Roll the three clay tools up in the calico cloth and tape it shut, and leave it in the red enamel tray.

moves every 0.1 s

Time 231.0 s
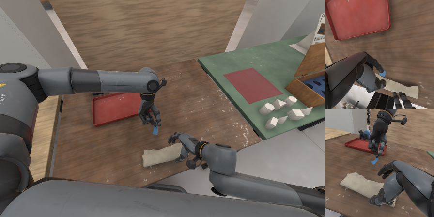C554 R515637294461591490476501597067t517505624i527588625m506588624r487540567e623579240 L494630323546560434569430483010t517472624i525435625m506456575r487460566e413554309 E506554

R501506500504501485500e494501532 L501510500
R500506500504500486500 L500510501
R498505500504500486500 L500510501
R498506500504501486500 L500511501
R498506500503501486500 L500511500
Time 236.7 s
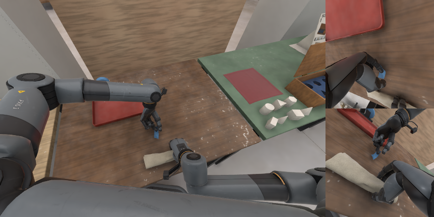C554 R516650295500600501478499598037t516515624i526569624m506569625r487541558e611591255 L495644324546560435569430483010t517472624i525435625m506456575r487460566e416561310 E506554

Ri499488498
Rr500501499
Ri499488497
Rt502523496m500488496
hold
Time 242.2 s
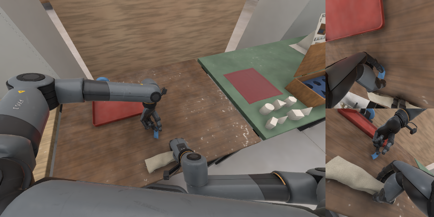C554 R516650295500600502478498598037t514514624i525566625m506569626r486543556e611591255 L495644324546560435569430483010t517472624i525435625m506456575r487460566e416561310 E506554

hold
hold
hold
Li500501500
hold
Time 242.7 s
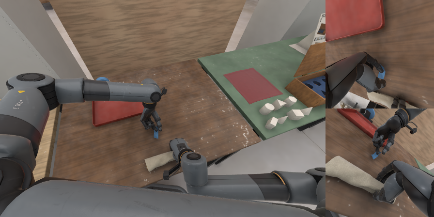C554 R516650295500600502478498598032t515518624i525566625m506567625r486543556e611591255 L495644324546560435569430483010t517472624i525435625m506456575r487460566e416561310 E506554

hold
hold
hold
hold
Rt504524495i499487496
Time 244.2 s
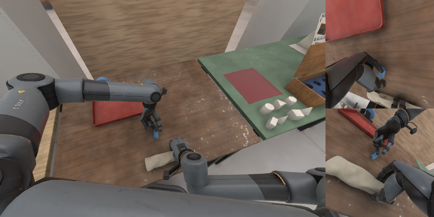C554 R516650295500600502478498598036t515514624i525566625m506568625r486543556e611591255 L495644324546560435569430483010t517472624i525435626m506456575r487460566e416561310 E506554

hold
hold
hold
hold
Rt504526496i499489497m500487496
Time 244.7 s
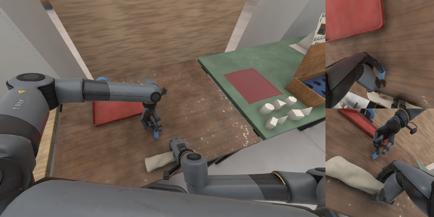C554 R516650295500600502478498597036t514514624i525566625m506568625r486543556e611591255 L495644324546560435569430483010t517472624i525436625m506456575r487460566e416561310 E506554

Rt503514499i500501500m500499499r500499503
Rt503495501i502517501m500517500r500500506
Rt503485500i502525500m500524499r500498509
Rt502482499i502523499m500522499r500498508 Li500499500
Ri502516499m500515499r500499505
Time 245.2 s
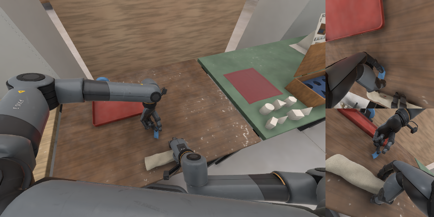C554 R517651295500600501478499598069t517503624i527588625m506589625r487541565e611591255 L495644324546560435569430483010t517472624i525436625m506456575r487460566e416561310 E506554

Rt500495499i501507499m500506499r500500502
hold
R500499500
R500498500
R500496500
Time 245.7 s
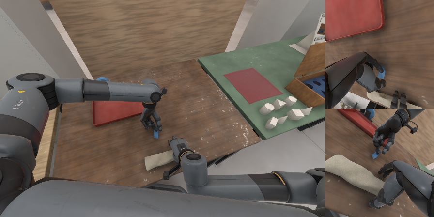C554 R517650295500600501478499598080t517498623i528595624m506595624r487541567e611591255 L495644324546560435569430483010t517472624i525435625m506456575r487460566e416561310 E506554

R501493500
R501489499 Li500501500
R499484499
R498481499
R499479499
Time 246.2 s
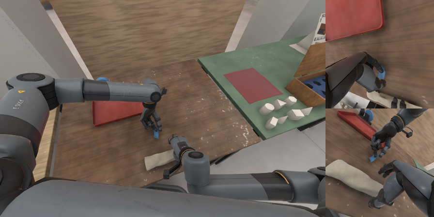C554 R516643295500600501478499598080t517498623i528595624m506595624r487541567e612590255 L495644324546560435569430483010t517472624i525436625m506456575r487460566e416561310 E506554

R500481499e502495505
R501490499
R501497500
hold
hold
Li500499501
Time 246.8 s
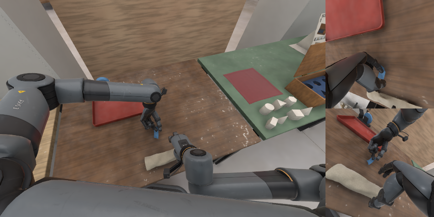C554 R517638295500600501478499598080t517498623i528595624m506595624r487541567e612589256 L495644324546560435569430483010t517472624i525436625m506456575r487460566e416561310 E506554

hold
hold
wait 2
Li500501499
hold
hold
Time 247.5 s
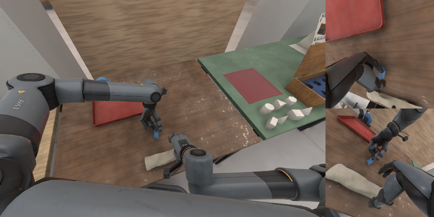C554 R517638295500600501478499598080t517498623i528595624m506595624r487541567e612589256 L495644324546560435569430483010t517472624i525436625m506456575r487460566e416561310 E506554

hold
hold
hold
hold
hold
hold
Li500499500
hold
hold
hold
hold
hold
hold
hold
Li500501500
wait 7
R499503496t500506500i500495500m500496500
R498505492499500500500t500507500i499494500m500495500
R498506489498500499500t500507500i499494500m500494500 Li500499501
R498506487497500499500t500502500i500499500m500499500
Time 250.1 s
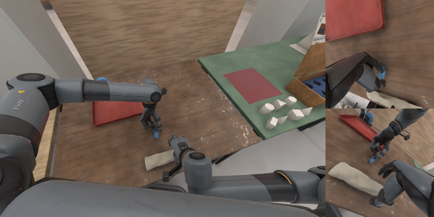C554 R516640292501600500478500598069t517504623i527590624m506590624r487541567e612590255 L495644324546560435569430483010t517472624i525435625m506456575r487460566e416561310 E506554

R497505485497500499500t500507500i500497500m500497500
R497504484497500500500t500502500
R498502487498500500500t500505500i500497500 Li500501499
R499501493t499499500i500499500
hold
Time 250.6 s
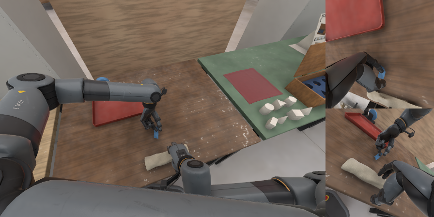C554 R515642285501600496478504598062t517509623i527587624m506588624r487541567e610593253 L495644324546560435569430483010t517472624i525436625m506456575r487460566e416561310 E506554

hold
R500500500
hold
hold
R500501500e500496503 L500501500
Re500492503 Li500499500e502495501
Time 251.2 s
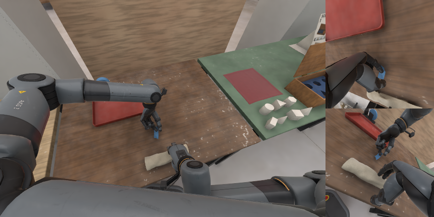C554 R515643285501600496478504597063t517507623i527587624m506588624r487541567e610593253 L495645324546560435569430483010t517472624i525436625m506456575r487460566e417562310 E506554

Re500489499 Le503492501
Re499487497 Le504492500
Re499485497 Le504492499
Re499485498 Le505492499
Re499486498 Le504492499
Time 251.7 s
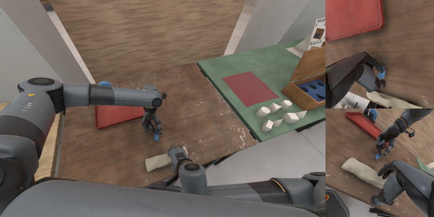C554 R515651285502600496478504598063t516507623i527587624m506588624r487541567e610594253 L495654324546560434569429483010t517472624i525435625m506456575r487460566e419566310 E506554

R500499500e499489498 L500500500e503493499
Re499493499 L500499499e502495500
Li500501500
hold
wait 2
R498500498500499500500
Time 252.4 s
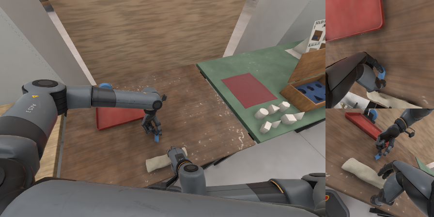C554 R515654285501600496478504598063t516507623i527587624m506588624r487541567e610594252 L495656324546560435569430483010t517472624i525436625m506456575r487460566e420567310 E506554

R495501495501499500500
R493502493 L500500500i500500501
R493503493502499500500
R493504492
R493505492502499501500
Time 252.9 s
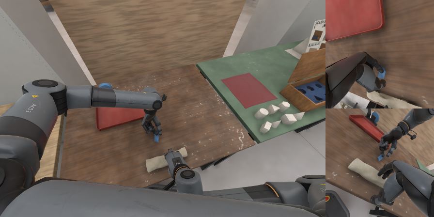C554 R512655281502600498477502597063t516507623i527587624m506588624r487541567e607597251 L495656324546560435569430483010t517472624i525435626m506456575r487460566e420567310 E506554

R495506494 Li500500499
R497506496501500500500
R500504498501500500500
R501503500 Li500499500
hold
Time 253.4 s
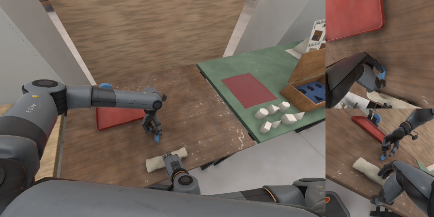C554 R510658280501600500476500597063t516507623i527587624m506588624r487541567e606598250 L495656324546560435569430483010t517472624i525436625m506456575r487460566e420567310 E506554

R500501500
hold
hold
hold
R499500501m500499501
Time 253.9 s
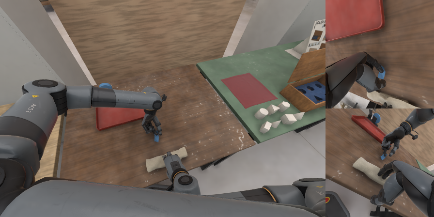C554 R510658280501600500476500597063t516507623i527587624m506587624r487541567e606598250 L495656324546560435569430483010t517472624i525435625m506456575r487460566e420567310 E506554

R498500503
R498500504
R498500504
R498500505
R498500506m500501500
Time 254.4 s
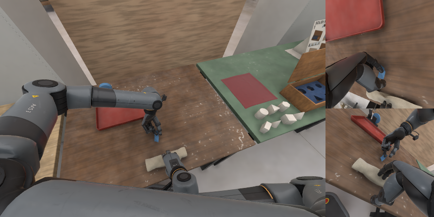C554 R509658282501600500476500597063t516507623i527587624m506586625r487541567e605599251 L495656324546560435569430483010t517472624i525435625m506456575r487460566e420567310 E506554

R499499506
R500499505
R500500503m500501500
hold
hold
